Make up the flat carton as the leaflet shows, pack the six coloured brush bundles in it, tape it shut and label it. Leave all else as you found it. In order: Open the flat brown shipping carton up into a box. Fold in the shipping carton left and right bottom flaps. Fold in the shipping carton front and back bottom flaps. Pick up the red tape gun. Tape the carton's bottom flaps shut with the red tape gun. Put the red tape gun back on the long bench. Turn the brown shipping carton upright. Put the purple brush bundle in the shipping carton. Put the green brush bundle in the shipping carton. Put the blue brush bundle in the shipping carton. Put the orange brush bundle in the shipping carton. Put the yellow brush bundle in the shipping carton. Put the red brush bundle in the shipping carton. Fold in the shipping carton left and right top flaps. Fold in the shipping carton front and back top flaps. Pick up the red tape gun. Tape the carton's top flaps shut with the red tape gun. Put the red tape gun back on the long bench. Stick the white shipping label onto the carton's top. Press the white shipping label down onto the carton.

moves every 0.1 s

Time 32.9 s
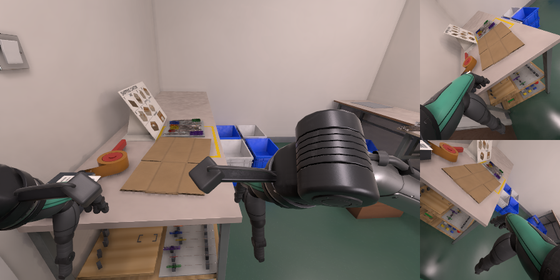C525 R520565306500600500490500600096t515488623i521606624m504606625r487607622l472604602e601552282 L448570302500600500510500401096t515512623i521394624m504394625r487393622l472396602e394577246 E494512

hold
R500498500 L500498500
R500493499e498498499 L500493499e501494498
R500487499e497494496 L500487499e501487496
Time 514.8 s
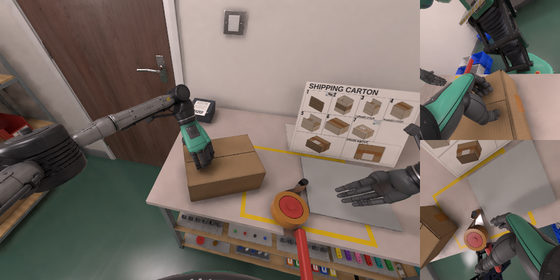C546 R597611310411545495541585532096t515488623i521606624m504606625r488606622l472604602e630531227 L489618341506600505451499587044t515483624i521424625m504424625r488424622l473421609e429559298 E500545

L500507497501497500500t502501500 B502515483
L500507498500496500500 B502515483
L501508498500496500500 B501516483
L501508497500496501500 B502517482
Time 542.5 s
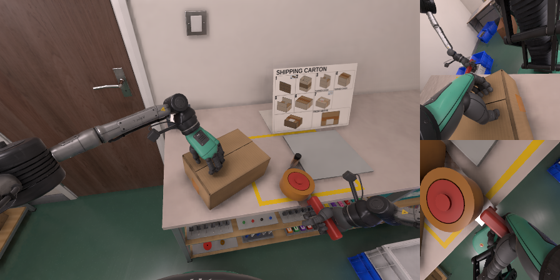C546 R579651303411545493540585533048t507475615i519536600m505539565r491534562l480532561e628544246 L497617335504600507423499564043t515482625i521424625m504424625r488424622l473421609e420562293 E500545

hold
hold
hold
hold
Lt500501501
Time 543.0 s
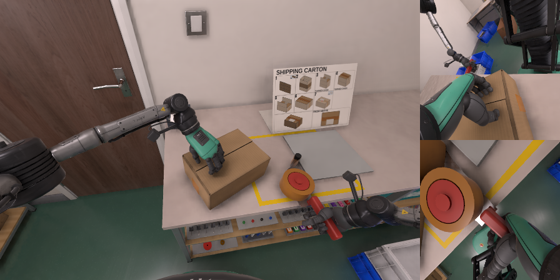C546 R579651303411545493540585533048t507475615i519536600m505539565r491534562l480532561e628544246 L497617335504600507423499564044t515483624i521424625m504424625r488424622l473421609e420562293 E500545

hold
hold
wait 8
Lt501501501
hold
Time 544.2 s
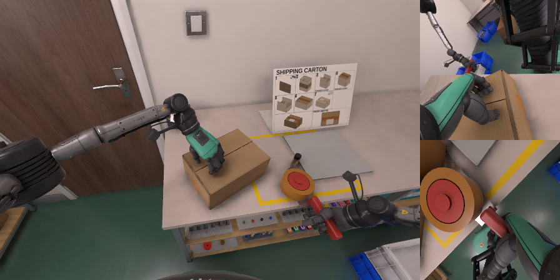C546 R579651303411545493540585533048t507475615i519536600m505539565r491534562l480532561e628544246 L497617335504600507423499564043t515482625i521424625m504424625r488424622l473421609e420562293 E500545

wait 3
Lt500502500
hold
Lt500502499
hold
hold
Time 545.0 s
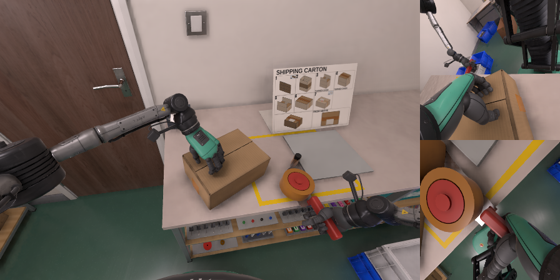C546 R579651303411545493540585533048t507475615i519536600m505539565r491534562l480532561e628544246 L497617335504600507423499564044t515483624i521424625m504424625r488424622l473421609e420562293 E500545

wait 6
Lt501501501
hold
hold
Ri500494490m500502498
